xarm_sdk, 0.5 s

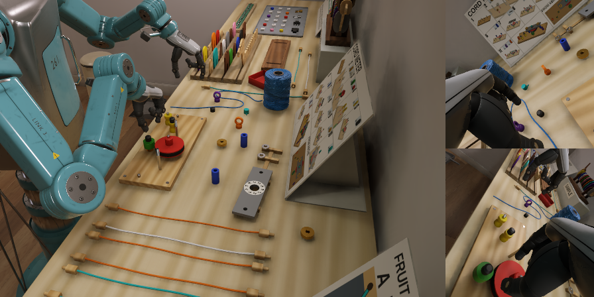R 335 -45 114, 0 0 -100, 67 74 0, 20, tips 15 22 124, 16 71 125, 6 43 74. L 463 184 136, 0 0 -100, -96 30 0, 41, tips 15 -8 124, 15 -86 125, 6 -43 74. Base. Camera 376 -909 643, 14 79 -59, 98 -18 -1
right.set_servo_cartesian([335.0, -45.1, 113.6, -179.9, 0.0, 138.1])
right.set_gripper_position(178)
right.move_thumb(15.2, 22.3, 124.3)
right.move_index(15.5, 71.3, 125.1)
right.move_middle(5.8, 43.4, 74.0)
left.set_servo_cartesian([463.2, 184.3, 136.0, 180.0, -0.3, -107.2])
left.set_gripper_position(367)
left.move_thumb(15.1, -8.2, 124.4)
left.move_index(15.0, -86.1, 124.9)
left.move_middle(5.9, -43.2, 74.3)
base.move(0.0, 0.0, 0.0)

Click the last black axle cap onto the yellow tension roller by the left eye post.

right.set_servo_cartesian([378.2, -87.7, 114.8, -179.9, -0.2, 119.9])
right.set_gripper_position(254)
right.move_thumb(15.1, 16.7, 124.2)
right.move_index(15.6, 77.3, 125.1)
right.move_middle(5.8, 43.5, 74.1)
left.set_servo_cartesian([503.2, 180.3, 107.7, 180.2, -0.3, -107.1])
left.set_gripper_position(186)
left.move_thumb(15.1, -19.2, 124.4)
left.move_index(15.1, -69.2, 125.0)
left.move_middle(6.1, -43.4, 74.9)
